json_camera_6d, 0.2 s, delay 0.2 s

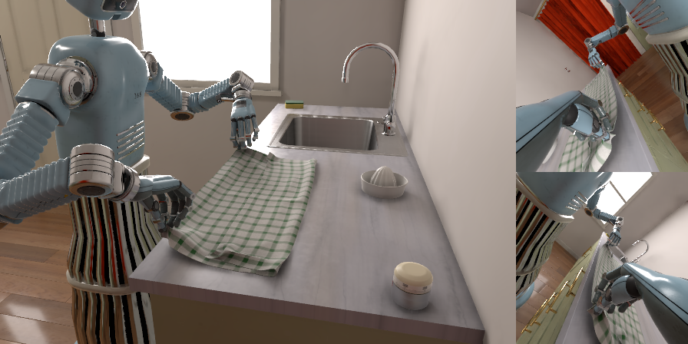R -196 105 847, 15 92 36, 35 -39 85, 0, tips 16 75 127, 25 90 127, 6 91 127, -11 90 123, -27 93 106. L -55 -92 1339, 14 93 33, 3 -34 94, 0, tips 16 -79 127, 26 -92 128, 6 -94 128, -11 -90 123, -28 -93 106. Camera 466, 0 -93 -37
{"right": {"position": [-0.196, 0.105, 0.847], "rotation": [-0.925, -0.004, 0.380, 0.351, -0.390, 0.851], "gripper": 0.000, "thumb": [0.016, 0.075, 0.127], "index": [0.025, 0.090, 0.127], "middle": [0.006, 0.091, 0.127], "ring": [-0.011, 0.090, 0.123], "little": [-0.027, 0.093, 0.106]}, "left": {"position": [-0.055, -0.092, 1.339], "rotation": [-0.990, 0.117, 0.077, 0.034, -0.336, 0.941], "gripper": 0.000, "thumb": [0.016, -0.079, 0.127], "index": [0.026, -0.092, 0.128], "middle": [0.006, -0.094, 0.128], "ring": [-0.011, -0.090, 0.123], "little": [-0.028, -0.093, 0.106]}}

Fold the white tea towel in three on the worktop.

{"right": {"position": [-0.187, 0.097, 0.840], "rotation": [-0.914, -0.027, 0.405, 0.384, -0.381, 0.841], "gripper": 0.000, "thumb": [0.016, 0.085, 0.124], "index": [0.024, 0.086, 0.126], "middle": [0.006, 0.087, 0.126], "ring": [-0.011, 0.090, 0.123], "little": [-0.027, 0.093, 0.106]}, "left": {"position": [-0.047, -0.099, 1.335], "rotation": [-0.994, 0.090, 0.062, 0.029, -0.339, 0.941], "gripper": 0.000, "thumb": [0.017, -0.090, 0.122], "index": [0.024, -0.086, 0.126], "middle": [0.006, -0.088, 0.127], "ring": [-0.011, -0.090, 0.123], "little": [-0.028, -0.093, 0.106]}}
